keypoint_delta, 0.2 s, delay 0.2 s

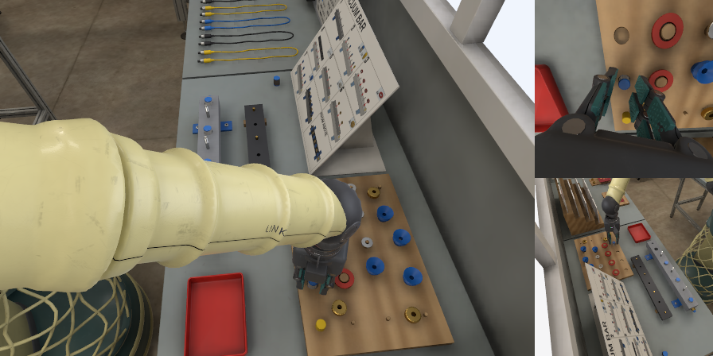R 71 625 243, 0 100 0, 97 0 -25, 31. Camera 668, -2 80 60, 100 3 0

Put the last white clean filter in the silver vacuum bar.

R499517501
